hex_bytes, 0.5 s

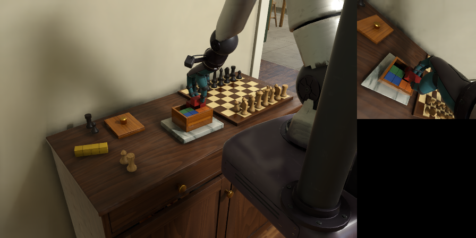R 65 429 871, 9 100 0, -56 5 82, 19, tips 15 29 124, 24 63 125, 7 63 125, -10 43 56, -22 41 51. Base. Camera 537, 0 51 86, 100 1 0

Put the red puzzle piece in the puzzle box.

8127FF823800800800F55800800800800800800800800800800800800800800800800800800
